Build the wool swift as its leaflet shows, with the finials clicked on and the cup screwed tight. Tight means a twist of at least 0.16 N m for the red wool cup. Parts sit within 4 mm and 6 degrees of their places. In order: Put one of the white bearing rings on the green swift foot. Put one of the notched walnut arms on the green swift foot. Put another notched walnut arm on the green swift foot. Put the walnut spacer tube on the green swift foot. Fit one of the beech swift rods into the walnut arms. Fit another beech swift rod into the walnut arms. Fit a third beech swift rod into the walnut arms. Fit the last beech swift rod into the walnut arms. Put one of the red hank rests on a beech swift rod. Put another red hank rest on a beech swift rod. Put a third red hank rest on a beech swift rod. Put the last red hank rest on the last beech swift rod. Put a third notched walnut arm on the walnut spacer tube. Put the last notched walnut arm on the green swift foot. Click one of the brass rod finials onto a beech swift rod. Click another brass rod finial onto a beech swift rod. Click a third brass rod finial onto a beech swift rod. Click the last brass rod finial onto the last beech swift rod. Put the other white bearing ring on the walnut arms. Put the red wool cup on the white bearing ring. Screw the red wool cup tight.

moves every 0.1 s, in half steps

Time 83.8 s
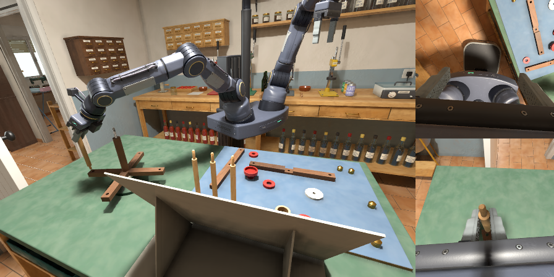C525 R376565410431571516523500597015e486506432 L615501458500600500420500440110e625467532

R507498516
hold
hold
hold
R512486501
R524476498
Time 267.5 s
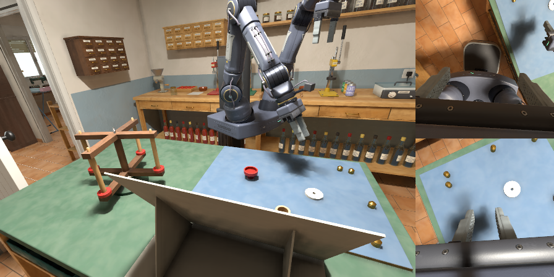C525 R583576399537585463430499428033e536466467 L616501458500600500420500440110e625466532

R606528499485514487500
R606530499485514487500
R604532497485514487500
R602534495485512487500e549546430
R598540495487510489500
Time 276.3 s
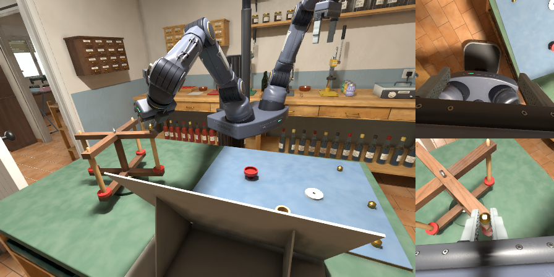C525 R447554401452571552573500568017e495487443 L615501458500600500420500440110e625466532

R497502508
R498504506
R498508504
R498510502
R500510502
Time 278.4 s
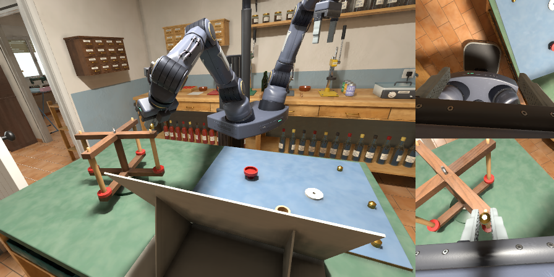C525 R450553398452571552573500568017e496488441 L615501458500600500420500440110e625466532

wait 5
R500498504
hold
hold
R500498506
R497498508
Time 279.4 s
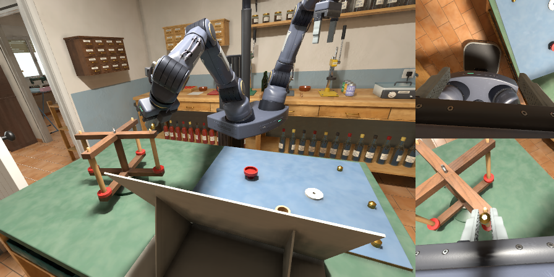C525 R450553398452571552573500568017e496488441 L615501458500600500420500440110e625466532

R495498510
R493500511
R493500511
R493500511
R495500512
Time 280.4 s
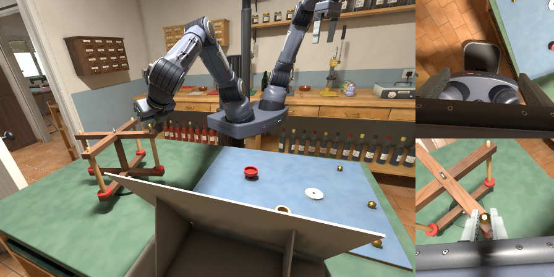C525 R446555402451571551572500569017e496486443 L615501458500600500420500440110e625466532

R500508504
R500508502
R500508502
R500508502
R500508504
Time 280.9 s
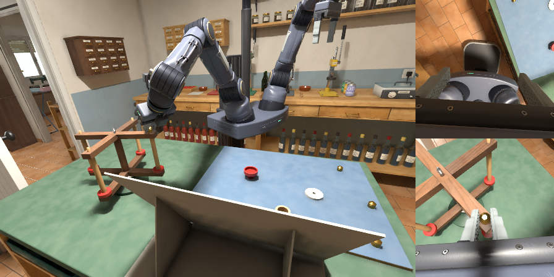C525 R446557402451570552572500569017e495487442 L615501458500600500420500440110e625466532

R500508504
R500508504
R500510504
hold
R500502504
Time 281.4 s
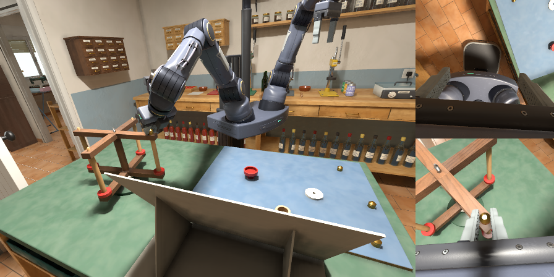C525 R446560402451570551572500569017e495487442 L615501458500600500420500440110e625466532

hold
hold
R500494502
R500488504
R500486504
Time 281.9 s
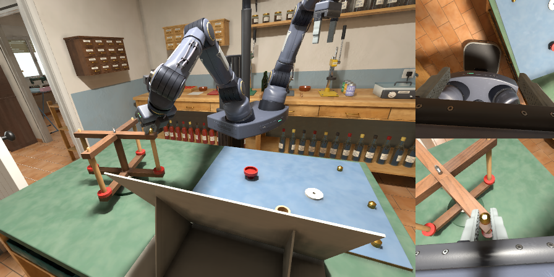C525 R446558402451570551572500569017e495487442 L615501458500600500420500440110e625466532

R502486504498500500514
hold
R500494502
R500496502
hold
hold
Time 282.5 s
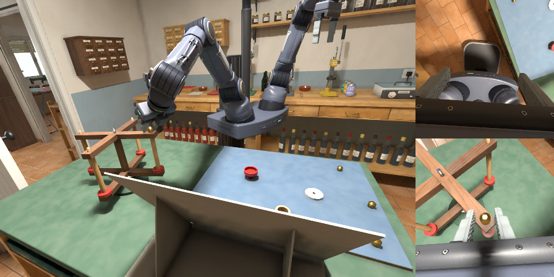C525 R446557402451571551572500569031e495486443 L615501458500600500420500440110e625466532

R502496502
R508486495
R519476487
R537474479500498500500
R554480472500496500500
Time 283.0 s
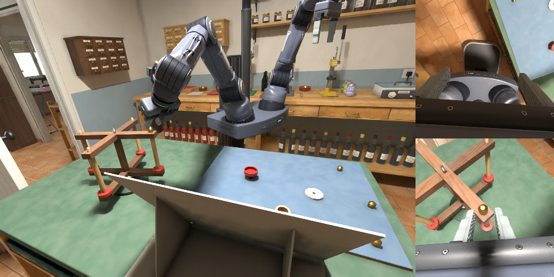C525 R452553398451571551572500570031e497486442 L615501458500600500420500440110e625466532

R576488467500488500500
R590498468500480498505
R598506467498470498500
R600512465498464498500e520492499
R600516467498460496500
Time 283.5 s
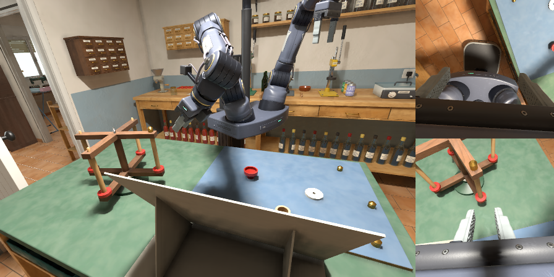C525 R478554388440572536552500586033e504484440 L615501458500600500420500440110e625466532

R600522467498458496505
R600524469498456496497
R600526471500458496500
R600526471500458496500
R600526471498458496500
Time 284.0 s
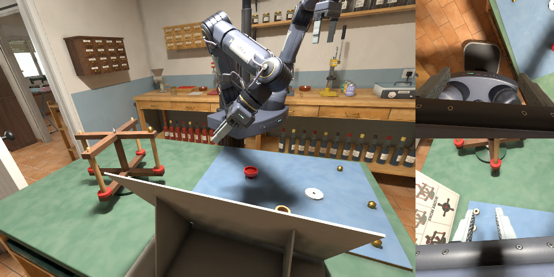C525 R505561379434574509513500599033e511484438 L615501458500600500420500440110e625466532

R604526473500456496500
R603526475500458496500
R602526473500458494500e526518476
R604526473500456494500e528522474
R605526477500456496500
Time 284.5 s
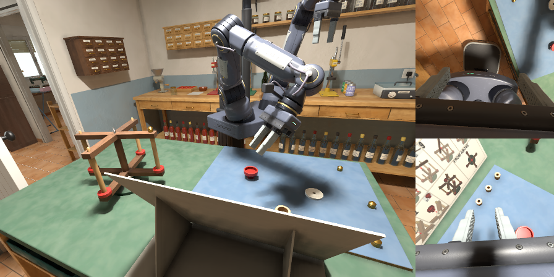C525 R531568371438577485476500597033e519488431 L615501458500600500420500439110e625466532

R609528478500456496500
R607530481502458496500
R605532481502458498500
R607534483502456496500
R605534487502458496500
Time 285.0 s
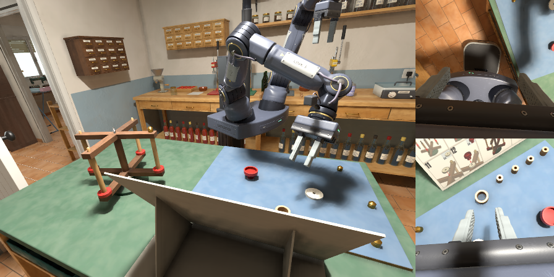C525 R564578364453579461436499577033e531495425 L615501458500600500420500440110e625466532

R605532487500458496500e541534479
R607532485502456496500e541538479
R609536480502456498500e545542479
R605536479502458498500
R603540483502462498500
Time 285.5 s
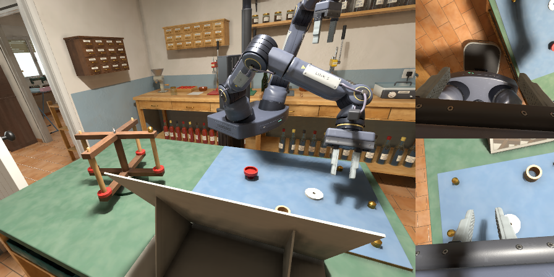C525 R593589359473581448411499546033e543505420 L615501458500600500420500440110e625466532

R599540485502468498500
R589540488500476498500
R576540491500486498500
R552536492500494498500
R530528494
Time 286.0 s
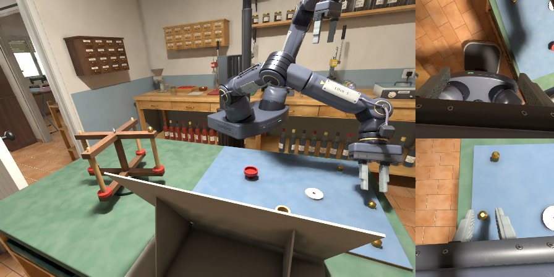C525 R612599356482582446405500532033e558518418 L616501458500600500420500440110e625466532

R512516497
hold
hold
hold
hold
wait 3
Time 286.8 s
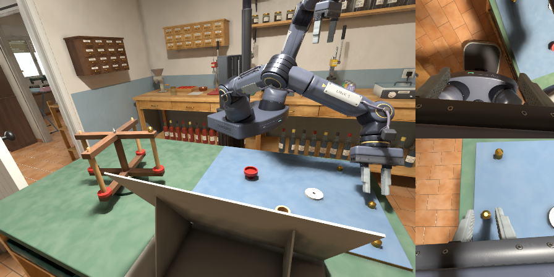C525 R614601355482582445405500532033e560520418 L616501458500600500420500440110e625466532

R498510498500498502500
R496524494
R495530492500500500500e501532490
R495530492e501530492
R496528494
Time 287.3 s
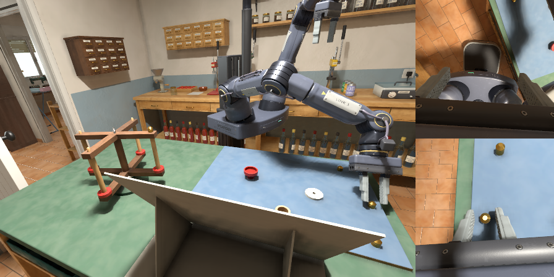C525 R613608353482582446405499531033e560525416 L616501458500600500420500439110e625466532

R498520498
R498510500
hold
R500498502
R500498502500500500467
hold
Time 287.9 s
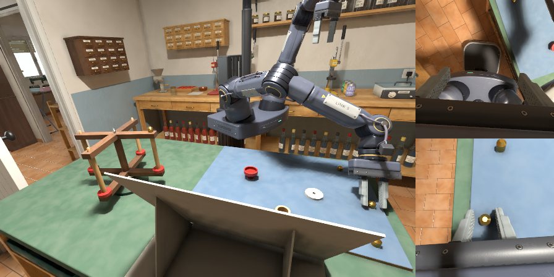C525 R613611352482582446405500531033e560527416 L615501458500600500420500440110e625466532

hold
hold
hold
hold
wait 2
R498480502
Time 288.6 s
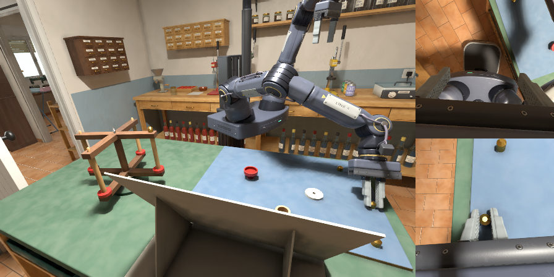C525 R613610352482582446405499531017e560527416 L616501458500600500420500440110e625466532

R492460503
R476444506
R455440509500502500500
R431438511500506500500
R414440510500508500500e428442503
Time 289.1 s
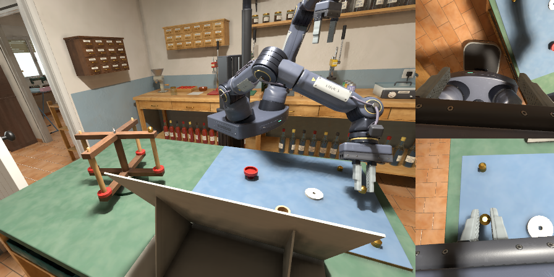C525 R601595354481582446406500533017e551514417 L615501458500600500420500440110e625466532

R404446511500510500500
R401454511500512500500
R399464511502514500500
R398468509502514502500
R394468509500514502500
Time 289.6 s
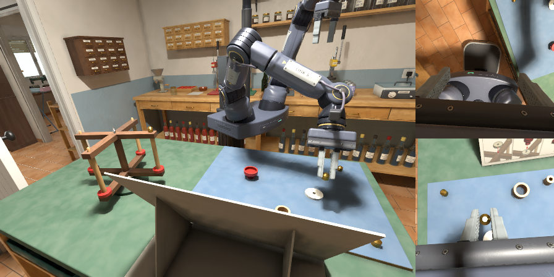C525 R573585356475582448410500544017e531500422 L615501458500600500420500440110e625466532

R399470511500514500500e438466526
R399470511500516500500
R396472509500516500500
R395472511500514500500
R397474513500514500500
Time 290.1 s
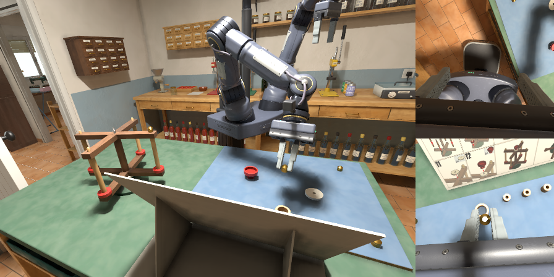C525 R545577359468582452417500556017e515489431 L615501458500600500420500440110e625466532

R395474513500514502500
R397476513500514502500
R395474513500514500500
R399474513500514500500
R395474511500514500500
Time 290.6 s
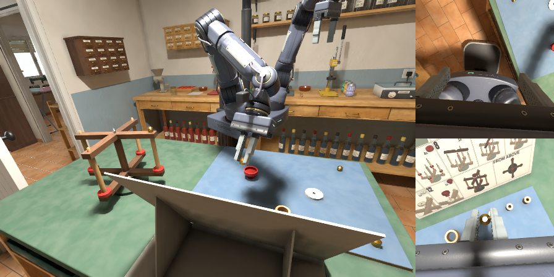C525 R519571361462582456424500565017e506482443 L615501458500600500420500440110e625466532

R395476511500514500500e472486534
R397478511500514500500
R392478509500514502500
R395476511500514502500
R401474515500514500500
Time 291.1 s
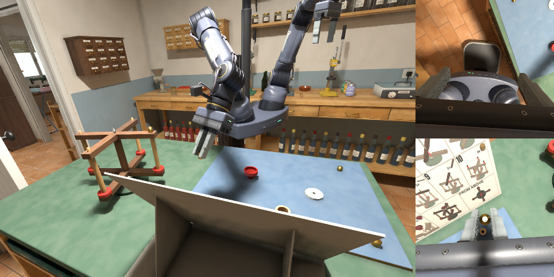C525 R487565364456582463435499576017e500478452 L615501458500600500420500440110e625466532

R397474515500514500500
R397478513500514500500
R395478511498514500500
R394476509498514500500
R395476511500514502500
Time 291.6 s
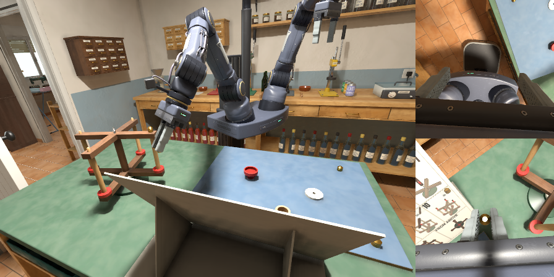C525 R458559367452582469445500584017e496477456 L615501458500600500420500440110e625466532

R393476513500514502500
R397476515500514500500
R399478515500512500500
R397478513498510500500e466524494
R399480513498508502500e461528493
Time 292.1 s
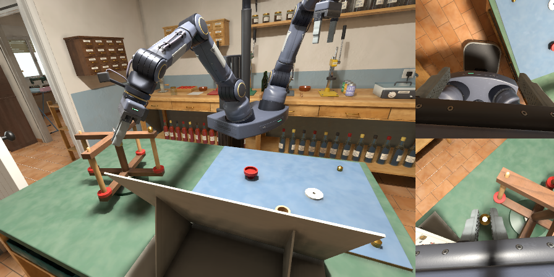C525 R429554370449582474455500589017e490482454 L615501458500600500420500440110e625466532

R405482513
R418486510500502500500
R439496510500502500500
R462504507
R484502503
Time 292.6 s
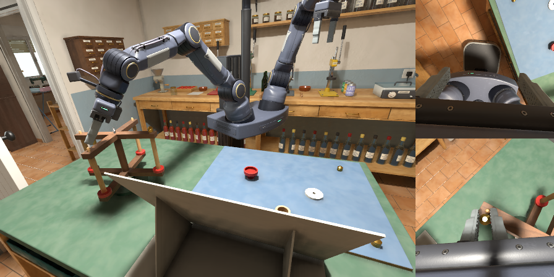C525 R412553372448582476457499590017e482489452 L615501458500600500420500440110e625466532

hold
R500496504
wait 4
R502498504
hold
hold
hold
R496498500
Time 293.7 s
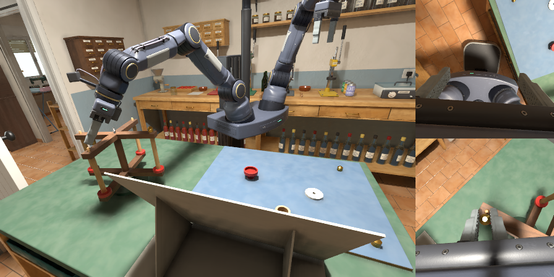C525 R412553372448582475457499590017e482489452 L615501458500600500420500440110e625466532

R494500498
R492500499
R492500499
R492502501
R492502501
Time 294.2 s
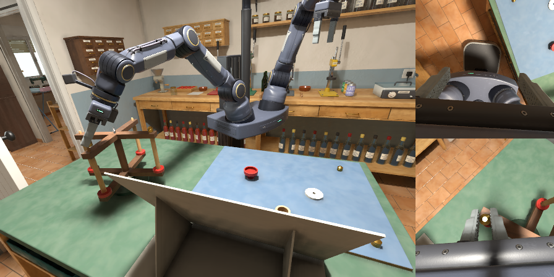C525 R410554370448582476457500590017e480491451 L615501458500600500420500440110e625466532

R492500501
R494502502
R496504502
R498508504
R498508504
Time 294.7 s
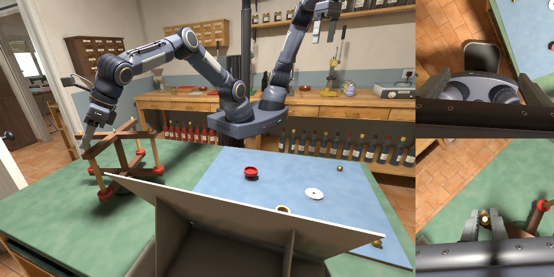C525 R408556370448582475457500590017e479492450 L615501458500600500420500440110e625466532

R498508504
R500510504
R500512504
R502512504
R502512504
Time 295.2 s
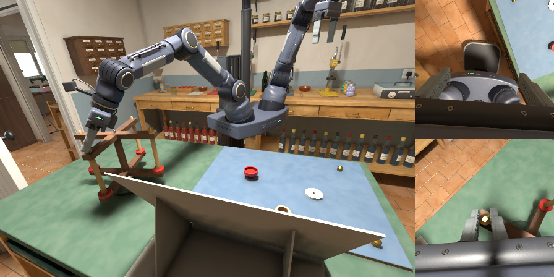C525 R408559370448582476457499590017e479493450 L615501458500600500420500440110e625466532

R500492502
R500486502
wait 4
R500496504
R500496504500500500514
hold
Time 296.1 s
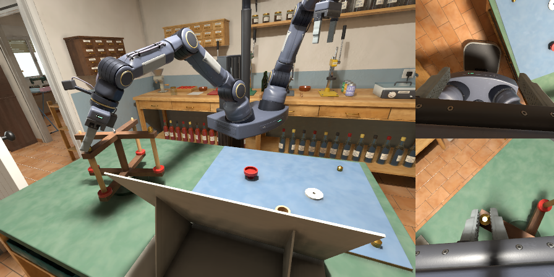C525 R408557370448582476457499590017e479493450 L615501458500600500420500440110e625466532

hold
hold
R502494504
R511482507
R523468510
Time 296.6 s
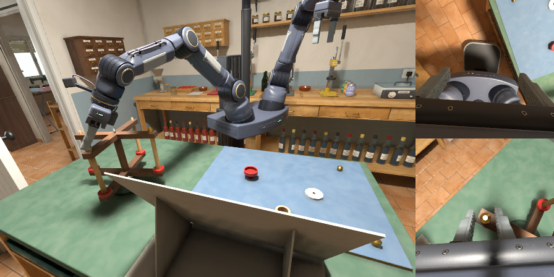C525 R410555371448582476457499590031e480492451 L615501458500600500420500440110e625466532

R541458517
R560454522
R582464524
R598478525500500498505
R602492525
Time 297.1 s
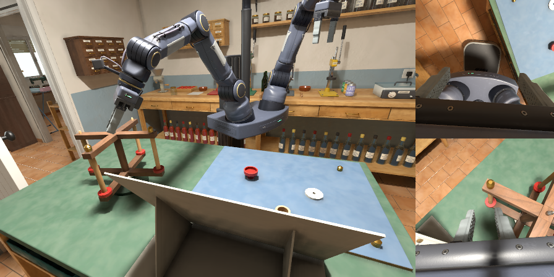C525 R430547376448582475457500590031e491479459 L616501458500600500420500440110e625466532

R600502523
R602510521500500500497
R602514521
R606518521
R604522519
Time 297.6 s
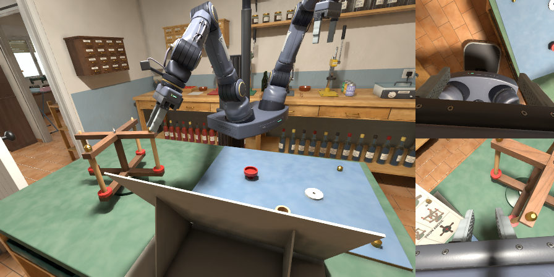C525 R458551381448582475457500590033e501471466 L615501458500600500420501440110e625466532

R604522519
R602520521
R604522521
R604526519
R601528517
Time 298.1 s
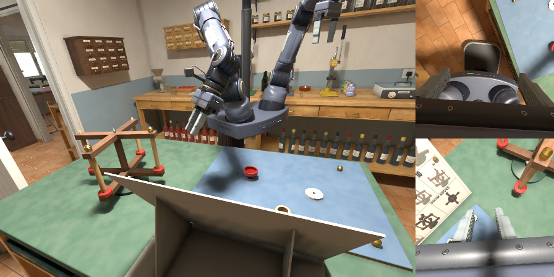C525 R486558385448582475457500590033e503470467 L615501458500600500420500440110e625466532

R605528517
R603528515e493518460
R599528513
R599530515500502498500
R605530517
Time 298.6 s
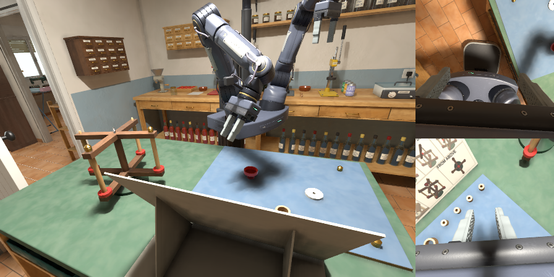C525 R514566389448582475457500590033e503475456 L615501458500600500420500440110e625466532

R605528517
R601528517
R603532517
R603534517
R601532515
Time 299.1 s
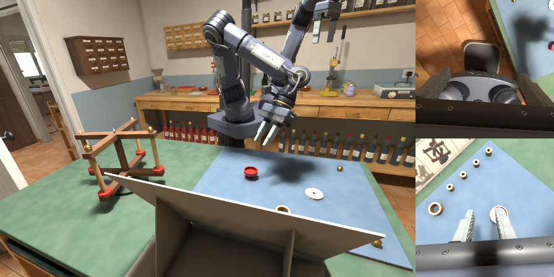C525 R543575392448582476457500590033e512484438 L615501458500600500420500440110e625466532

R597528511e558546440
R601530513e566550441
R601530515500500500500e575548453
R601530515e582548462
R597532515e582548470
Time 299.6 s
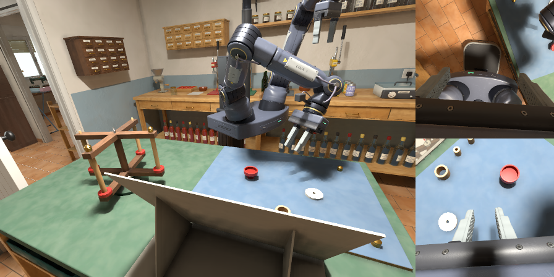C525 R571583395448582476458500591033e532497424 L616501458500600500420500439110e625466532

R599532515e585548476
R601530515e589550484
R599528515e588550494
R601530515e590552502
R601530513e593556508
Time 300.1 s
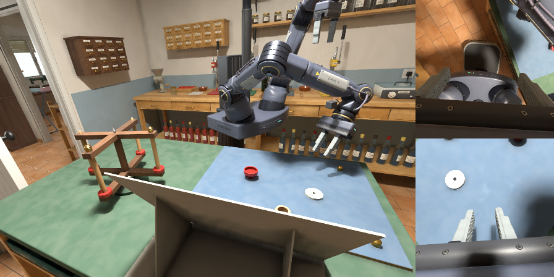C525 R599592399448582476458499591033e556510421 L616501458500600500420500440110e625466532

R599532513
R591530514
R577526513
R553522508
R530518504
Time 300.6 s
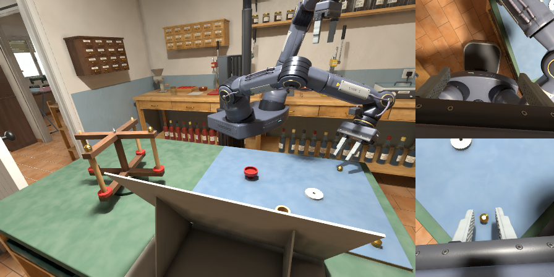C525 R619600401447582476458499591033e577523426 L616501458500600500420500440110e625466532

R514512501
hold
hold
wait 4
R498498500
hold
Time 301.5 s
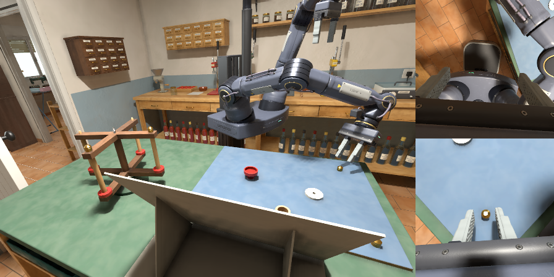C525 R621601401448582476457500590033e578525427 L616501458500600500420500440110e625466532

hold
hold
R490518501
R484538497
R484542495
R488536497e497526490
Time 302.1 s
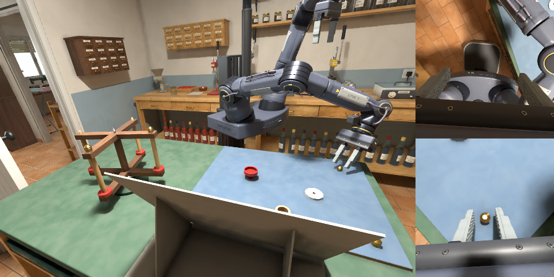C525 R618608400448582476457500590033e578528426 L616501458500600500420500440110e625466532

R492520501
hold
hold
R500498502500500500467
hold
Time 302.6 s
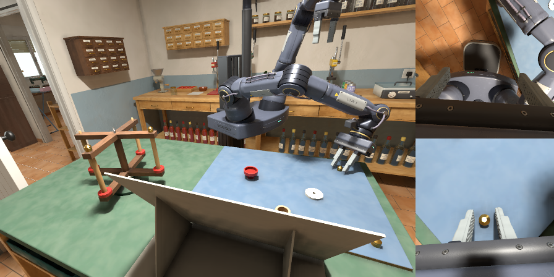C525 R617610400448582476457500590033e577530425 L616501458500600500420500440110e625466532

R498500500
hold
hold
hold
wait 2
R498480502
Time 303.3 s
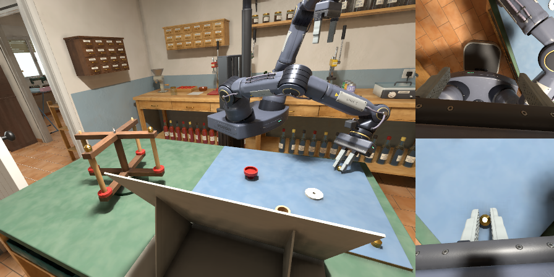C525 R617611400448582476457500590017e577530425 L616501458500600500420500440110e625466532

R494460502
R476444506500502500500
R455434509
R431436513500504500500
R413446518500508500500e423444481
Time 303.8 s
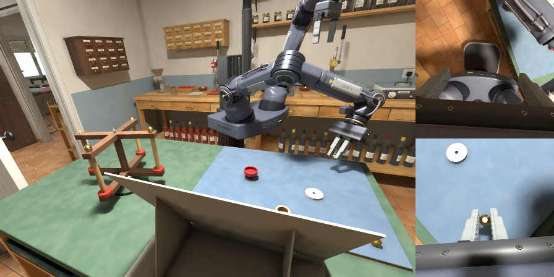C525 R608596402448582476458500591017e567516423 L616501458500600500420500440110e625466532

R403454521502510500500
R403458523502512502500
R399460523500514502500
R399464523500514502500
R397468521500514500500
